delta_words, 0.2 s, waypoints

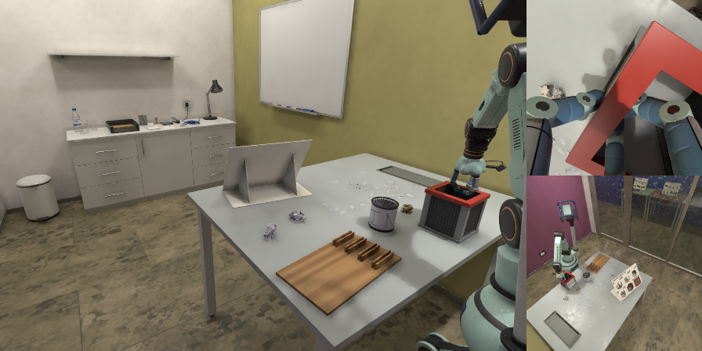R 770 452 1018, 11 99 10, -84 14 -53, 4, tips 0 -18 145, 5 3 139, -5 4 139. Base. Camera 594, 0 36 93, 100 -1 0

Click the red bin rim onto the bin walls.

R left 1 up 1 near 1 tipaway 0 open 12t500528483i479487482m522487480 B500500500
